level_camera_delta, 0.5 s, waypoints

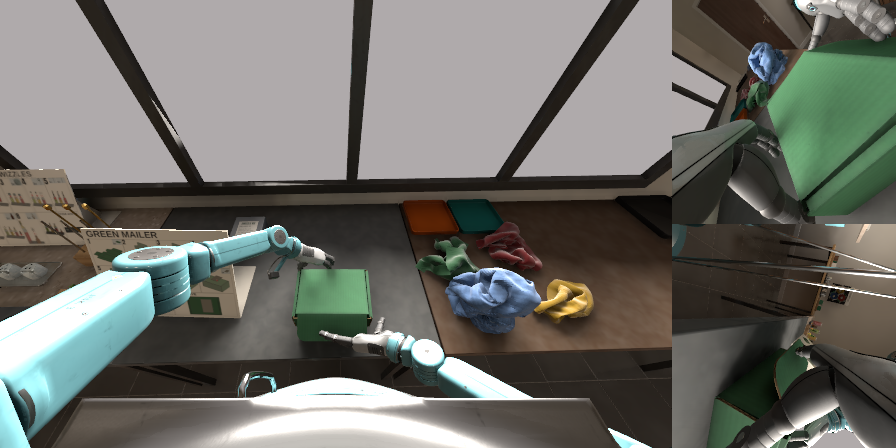R 60 684 223, -23 50 84, -96 4 -29, 96, tips 40 -31 113, 23 138 103, 4 153 102. L -72 682 398, -1 98 17, -100 0 -7, 82, tips 14 2 124, 21 -96 126, 4 -96 125. Base. Head 0 49. Camera 1600, 0 75 66, 100 0 0

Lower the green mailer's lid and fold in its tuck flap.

R504506514508502499500t499499500i502497503 L500500500500500500501t505501500i500500500m500500500
